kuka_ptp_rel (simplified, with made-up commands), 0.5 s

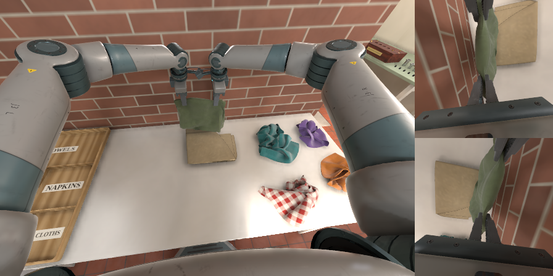R joints 94 22 -103 78 84 -72 -33, 765 -127 1075, 24 0 -97, 97 0 24, 10. L joints 97 11 -109 68 91 -69 -32, 782 34 1078, 24 0 -97, -97 1 -24, 8. Torso joints 846. Base. Head -7 51. Camera 135 -14 1565, 63 -7 -78, -11 -99 0

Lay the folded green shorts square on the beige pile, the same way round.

R: PTP_REL {A1 0.04, A2 -0.23, A3 -0.03, A4 -0.05, A5 -0.02, A6 -0.10, A7 0.16}
R: GRIP(5.3)
L: PTP_REL {A1 0.02, A2 0.29, A3 0.01, A4 0.26, A5 -0.02, A6 0.10, A7 -0.02}
L: GRIP(4.3)
SET_base({forward 0.2, left -47.0, turn_left -0.07})
